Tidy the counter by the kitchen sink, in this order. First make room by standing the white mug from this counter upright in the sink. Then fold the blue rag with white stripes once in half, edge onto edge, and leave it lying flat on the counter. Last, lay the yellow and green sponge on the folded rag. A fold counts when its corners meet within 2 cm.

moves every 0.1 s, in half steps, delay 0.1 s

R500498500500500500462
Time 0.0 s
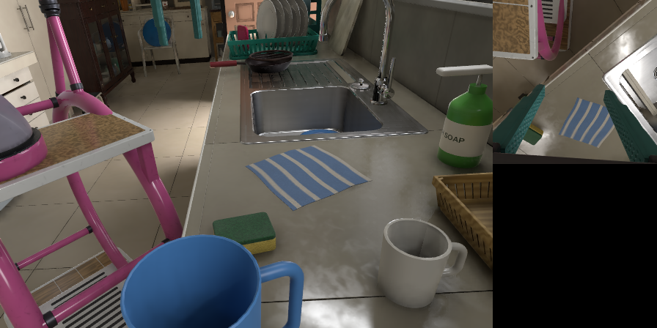C529 R463530441500600500570500572080e390418400

R508502489500498500500
R523508471500496500500
R541514450500492500500
R558518433500488500500
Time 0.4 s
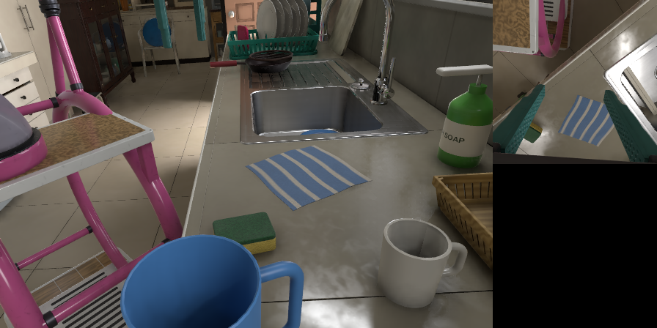C529 R466531437500600500568500573072e391418400

R568522422500484500500
R571524416500482500500
R571522416498480498500
R571522415498478498500
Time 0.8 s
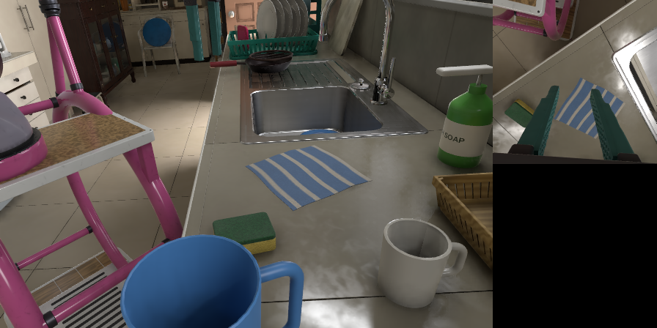C529 R481536421499600500559500581042e400420400

R571524416500478500500
R571524416500478500500
R571522416500476498500
R571522416498476498500
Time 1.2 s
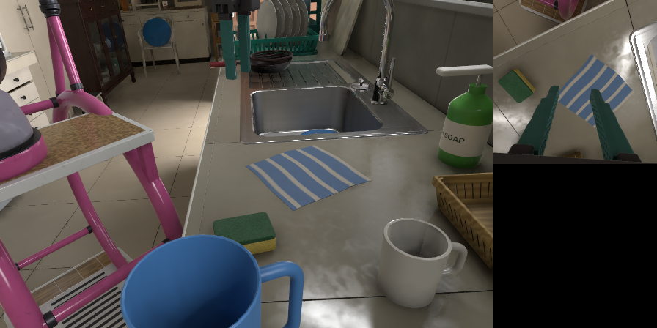C529 R496541404500600500545500589042e413423398

R569522414498476500500
R569524416500476500500
R571524416500476498500e566536470
R571522416500476498500
